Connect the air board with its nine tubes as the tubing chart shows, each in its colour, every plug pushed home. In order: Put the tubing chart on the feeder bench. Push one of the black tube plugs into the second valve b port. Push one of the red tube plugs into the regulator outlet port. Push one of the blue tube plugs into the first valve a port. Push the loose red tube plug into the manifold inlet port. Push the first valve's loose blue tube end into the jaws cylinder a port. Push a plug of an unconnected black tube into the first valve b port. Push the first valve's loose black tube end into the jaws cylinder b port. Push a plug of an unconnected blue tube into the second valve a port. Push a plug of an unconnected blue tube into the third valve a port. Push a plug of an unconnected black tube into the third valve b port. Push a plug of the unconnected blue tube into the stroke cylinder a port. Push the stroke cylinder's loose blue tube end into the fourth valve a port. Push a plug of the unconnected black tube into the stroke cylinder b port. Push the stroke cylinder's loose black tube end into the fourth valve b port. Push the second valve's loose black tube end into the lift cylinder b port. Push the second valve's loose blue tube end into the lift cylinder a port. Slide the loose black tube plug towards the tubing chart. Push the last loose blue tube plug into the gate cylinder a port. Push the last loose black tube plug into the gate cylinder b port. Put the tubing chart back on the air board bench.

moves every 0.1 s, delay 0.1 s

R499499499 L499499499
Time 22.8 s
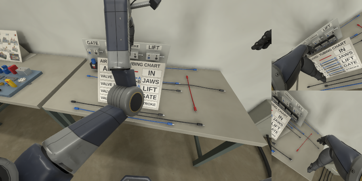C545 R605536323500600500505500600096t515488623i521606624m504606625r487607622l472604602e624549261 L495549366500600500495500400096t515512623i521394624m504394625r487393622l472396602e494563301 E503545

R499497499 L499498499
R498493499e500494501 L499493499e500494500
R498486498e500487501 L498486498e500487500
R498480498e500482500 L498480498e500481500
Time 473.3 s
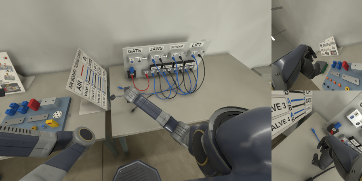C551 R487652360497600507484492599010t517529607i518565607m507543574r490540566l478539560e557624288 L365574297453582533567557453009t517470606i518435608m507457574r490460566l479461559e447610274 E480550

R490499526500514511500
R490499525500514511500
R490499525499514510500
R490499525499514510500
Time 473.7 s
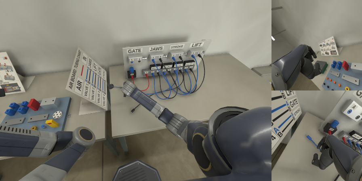C551 R482652372482598508508494600010t517529607i518565607m507543574r490540566l478539560e552621296 L365574297453582533567557453009t517470606i518435608m507457574r490460566l479461559e447610274 E480550

R490499525500514510500
R491499524500513510500
R493499519500511508500
R495498512500508506500
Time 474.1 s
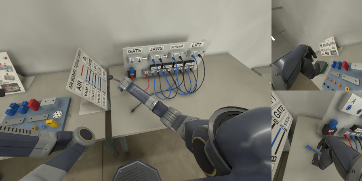C551 R477652384469594511529498596010t517529607i518565607m507543574r490540566l478539560e546616302 L365574297453582533567557453009t517470606i518435608m507457574r490460566l479461559e447610274 E480550

R497498505
hold
hold
R501499499
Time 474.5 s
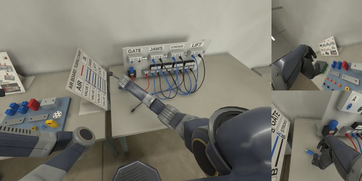C551 R475652388465593513536500593010t517529607i518565607m507543574r490540566l478539560e543615304 L365574297453582533567557453009t517470606i518435608m507457574r490460566l479461559e447610274 E480550

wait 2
R502500499
hold
R501499499
hold
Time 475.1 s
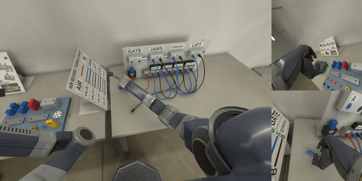C551 R476652388465593514536500593010t517529607i518565607m507543574r490540566l478539560e543615304 L365574297453582533567557453009t517470606i518435608m507457574r490460566l479461559e447610274 E480550

hold
R496512502500501500500t500498500i500501501
R492524504500502500500
R492523504500502500500i500501500e490495506
R494518503e493495506
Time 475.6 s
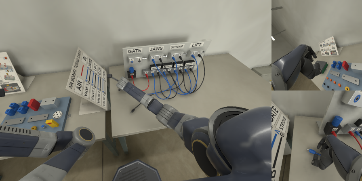C551 R473659389466593514538500593012t517528607i518566608m507543574r490540566l478539560e541614304 L365574297453582533567557453009t517470606i518435608m507457574r490460566l479461559e447610274 E480550

R496514502
R497511501
R499505500
hold
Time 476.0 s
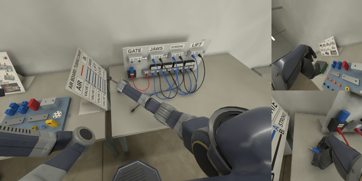C551 R471664390466593514538500593012t517528606i518566608m507543574r490540566l478539560e538613306 L365574297453582533567557453009t517470606i518435608m507457574r490460566l479461559e447610274 E480550

hold
hold
Rt500505500i500495500
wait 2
Ri501495500
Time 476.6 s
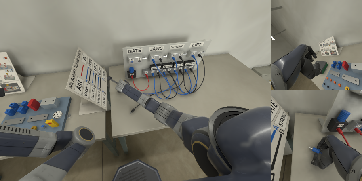C551 R471665390465593514538500592007t518531606i518563608m507543574r490540566l478539560e538613306 L365574297453582533567557453009t517470606i518435608m507457574r490460566l479461559e447610274 E480550

hold
Rt500501500i501495500
Rt500502498i500497498m500500499r500500499
Rt501511495i502490494m500500497r500500497l501501498
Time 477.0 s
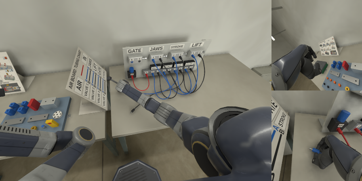C551 R471664391466593514538500592004t518532606i519559608m507543574r490540566l478539560e538613306 L365574297453582533567557453009t517470606i518435608m507457574r490460566l479461559e447610274 E480550

R500497498500500502500t502519489i503483488
R501488496502499506500m500500497r500500497l501501497
R504483485503496506500t501515493i502485492m500500497r500500497
R509489468501492501500t501510496i501490496m500500497r500500497l501500498
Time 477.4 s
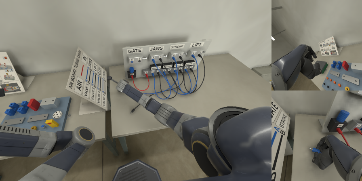C551 R471662390462591515537500593001t518535605i520558606m507543571r490540563l479540558e540614304 L365574297453582533567557453009t517470606i518435608m507457574r490460566l479461559e447609274 E480550

R512494456500488498500t501511495i501489495m500500497r500500497l500500498
R515496451499487497500t502513493i502486492m500500497r500500497l500500498
R519491453499489497500t502515491i502484490m500500497l500500498e521516465
R522481459499491498500t502517490i503482489m500500497r500501497l500501498e517513466
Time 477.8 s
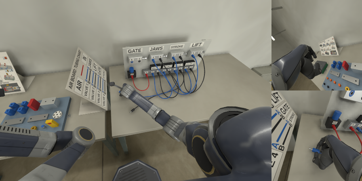C551 R476659372460591509523500597001t518535605i519558608m507544568r490540560l479540555e550624290 L365574297453582533567557453009t517470606i518435608m507457574r490460566l479461559e447610274 E480550

R525471468t503519488i505481487m500500497l500501498
R528465478500502501500t503520488i505480486l500501498
R526462489500508501500m500501498r499501499l500501498
R521464500500514501500
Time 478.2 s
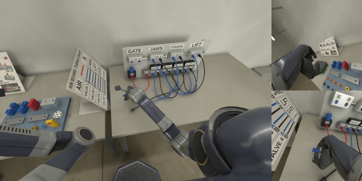C551 R486647358460591507517499599001t518535605i518558607m507544564r490541557l478541552e555629276 L365574297453582533567557453009t517470606i518435608m507457574r490460566l479461559e447610274 E480550

R516468508500517501500
R511472512500518501500r500501499
R508475514500518501500
R507477515501518501500t502518489i504482488r500502499e494486532
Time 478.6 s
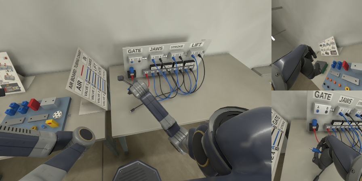C551 R493634360461591516537500593001t518535605i518558607m507545563r490541557l478542551e554627282 L365574297453582533567557453009t517470606i518435608m507457574r490460566l479461559e447610274 E480550

R506478515501518501500t502516491i504484490m500501499
R506479515500518500500t501512494i502487493r500501499l500501499
R505480515500518500500t501508496i502491495
R504481515501518500500
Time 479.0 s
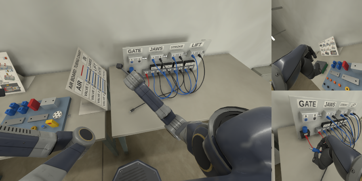C551 R497623368467590528564500577002t518535605i520558608m507545562r490543556l478542551e550621295 L365574297453582533567557453009t517470606i518435608m507457574r490460566l479461559e447610274 E480550

R503483516500518500500i496490494l500499500
R503485518500518501500
R502488519500518500500
R501492520499518499500i502490494
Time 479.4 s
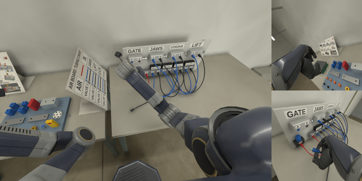C551 R499616377475590537583501556002t518535605i518558608m507546562r490543555l478542550e543613306 L365574297453582533567557453009t517470606i518435608m507457574r490460566l479461559e447610274 E480550

R500494522499518500500
R499496523499518500500
R498499525499516499500
R497503527500512499500t502510496i502489494m500500501r500500501
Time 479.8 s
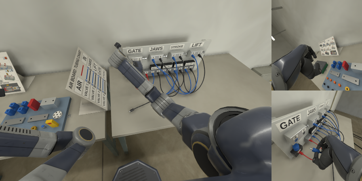C551 R499613387486590540595501530002t518535605i518558608m507546562r490543555l477542550e533603314 L365574297453582533567557453009t517470606i518435608m507457574r490460566l479461559e447610274 E480550

R497506527500508500500t502512494i503487492l501500501
R497508524t502514493i503485491
R498507516t503516491i504483489
Rt503518490i504482488
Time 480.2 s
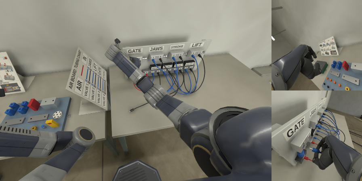C551 R498616399493591541598500517002t518535605i518558608m507546563r490543556l478542551e525593318 L365574297453582533567557453009t517470606i518435608m507457574r490460566l479461559e448610274 E480550

Rr500500499
Rt502513493i503486491m500500499l500501499
Rt502509496i502490494m500500498r500501498
Rt502508497i502491495m500500499r500500499
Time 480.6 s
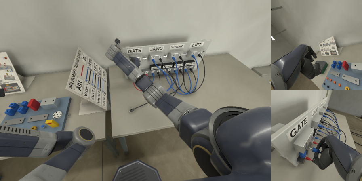C551 R497617401492591541598500518002t518535605i519557608m507546563r490543556l478542551e525592318 L365574297453582533567557453009t517470606i518435608m507457574r490460566l479461559e447610274 E480550

hold
R500499499i502490494l501499501
hold
hold
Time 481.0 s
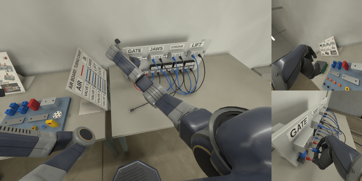C551 R497617401492591541598500518003t518534606i519558608m507546562r490543555l478542550e525592318 L365574297453582533567557453009t517470606i518435608m507457574r490460566l479461559e447610274 E480550

hold
hold
hold
hold
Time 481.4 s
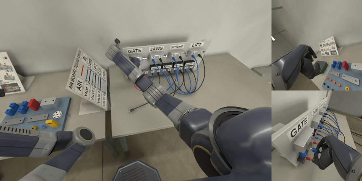C551 R497617401492591541598500518003t518534606i519558608m507546562r490543555l478542551e525592318 L365574297453582533567557453009t517470606i518435608m507457574r490460566l479461559e447610274 E480550

hold
hold
hold
hold
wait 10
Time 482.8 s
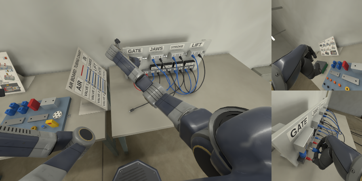C551 R497617401492591541598500518003t518534606i519558608m507546562r490543555l478542551e525592318 L365574297453582533567557453009t517470606i518435608m507457574r490460566l479461559e447610274 E480550

hold
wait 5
R501502503
R502503506
R501501505
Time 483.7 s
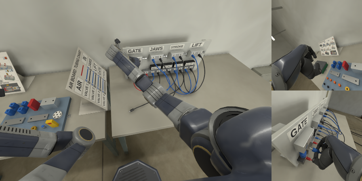C551 R497618402492591541598500518003t518534606i519558608m507546562r490543555l478542551e525592319 L365574297453582533567557453009t517470606i518435608m507457574r490460566l479461559e447610274 E480550

R500499503
R500499502
R500499502
R500498502
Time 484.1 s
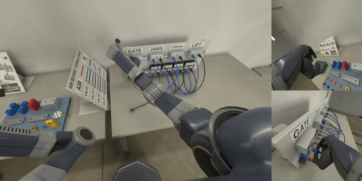C551 R497618404492591541598500518003t518534606i519558608m507546562r490543555l478542551e524590319 L365574297453582533567557453009t517470606i518435608m507457574r490460566l479461559e447610274 E480550

R499498502t502511495m500500501r500500501
R499496503t503513494i503488492
R499495503t503515492i503486490
R499495503t504517491i504484489
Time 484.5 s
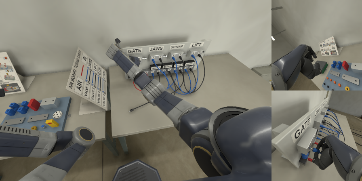C551 R497618405492591541598500517002t517534606i518558607m507546562r490543556l478542551e523589320 L365574297453582533567557453009t517470606i518435608m507457574r490460566l479461559e447610274 E480550

R499495504t504519489i504482488
R499495504t505521488i505481486
hold
hold
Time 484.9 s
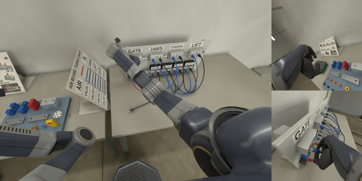C550 R497617405493591541598500517002t516535605i518558607m507546563r490543556l478542551e522588320 L365574297453582533567557453009t517470606i518435608m507457574r490460566l479461559e447610274 E480550

Rt506520489
hold
R499497499
R500497494
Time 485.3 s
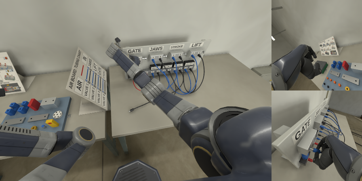C550 R497617405492591541598500517001t517535605i518558607m507546563r490543556l478542551e522588320 L365574297453582533567557453009t517470606i518435608m507457574r490460566l479461559e447610274 E480550

R502500490e507507499
R504502487t503518490i504482488r499500499
R503501490t502514493i503486491m500500499r499501499l500501499
Rt502510496i502489494m500500498r499501498
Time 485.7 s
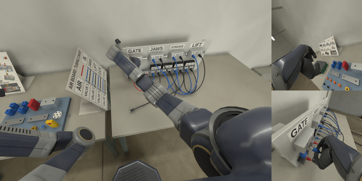C551 R498618401492591541598500518002t519535605i518558607m507546563r490543556l478542551e526592319 L365574297453582533567557453009t517470606i518435608m507457574r490460566l479461559e448610273 E480550

Rt502508497i502491495m500500499r500501499
hold
Rm500500501r500500501
R501499499l500499501
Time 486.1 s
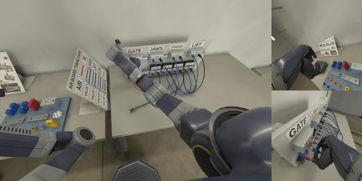C551 R498618401492591541598500518003t519534606i519558607m507546561r490544555l478543550e526593319 L365574297453582533567557453009t517470606i518435608m507457574r490460566l479461559e447610274 E480550

hold
hold
R499501503500499500500
R497502507500498500500
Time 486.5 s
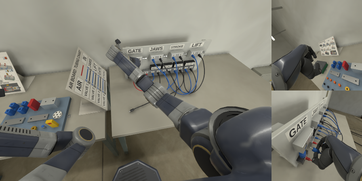C551 R498618401492591541598500518003t519534606i519558607m507546562r490544556l477542551e526593319 L365574297453582533567557453009t517470606i518435608m507457574r490460566l479461559e447610274 E480550

R498501505
R499500503
R500499502
R500498502
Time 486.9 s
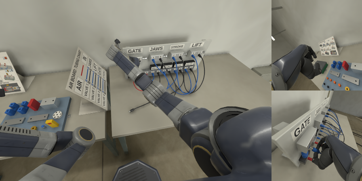C551 R497619404492591541598500520003t519534606i519558607m507546562r490544556l477542551e525591319 L365574297453582533567557453009t517470606i518435608m507457574r490460566l479461559e447610274 E480550

R500498502
R500498502
R500497502t502512494i502488493l501500500
R501495502t502514493i502487492
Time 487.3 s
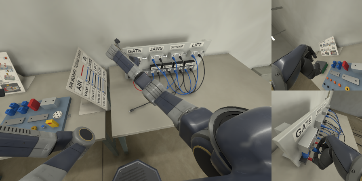C551 R496618405492591541598500520003t519534606i520558607m507546562r490544556l477542551e524589320 L365574297453582533567557453009t517470606i518435608m507457574r490460566l479461559e447610274 E480550

R501494503t503516491i501484490
R501496501t503511494i497488492r500500499
R500497500t504509496i501490495
Rt504512494i502489493
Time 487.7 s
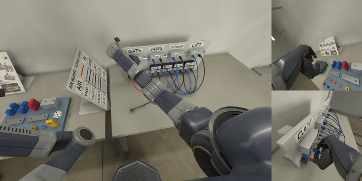C551 R496617406491591541598500520002t518535605i519557607m507546562r490544556l478542551e523588320 L365574297453582533567557453009t517470606i518435608m507457574r490460566l479461559e447610274 E480550

Rt504514493i503486491
Rt504517491i503484489
Rt504519490i504482488
Rt505520488i505481486
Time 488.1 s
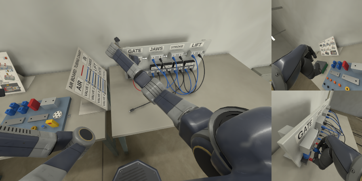C551 R496617406491591541598500520002t518535605i519558608m507546562r490544555l478542551e523588320 L365574297453582533567557453009t517470606i518435608m507457574r490460566l479461559e447610274 E480550

hold
R502499497
R503499492t504520489
R504502488
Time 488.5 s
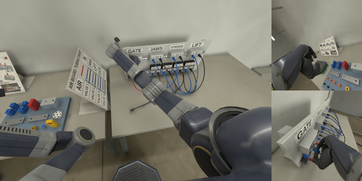C551 R496617405491591541598500520002t519535605i518557607m507546562r490544555l478542551e523588320 L365574297453582533567557453009t517470606i518435608m507457574r490460566l479461559e447610274 E480550

R503504487t501515493i503485490
R502503490t501511496i503488493m500500499l500501499
Rt501509497i502489494
Rt501512495i502487492
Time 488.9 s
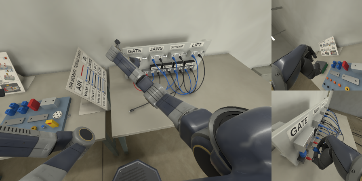C551 R497618401491591541598500520002t520535605i519558608m507546562r490544555l478542551e526593318 L365574297453582533567557453009t517470606i518435608m507457574r490460566l479461559e447610274 E480550

Rt501515492i503485490m500500501l501500501
Rt502518490i504483488
Rt503520489i502481486r500500501
Rt503521487i503480485
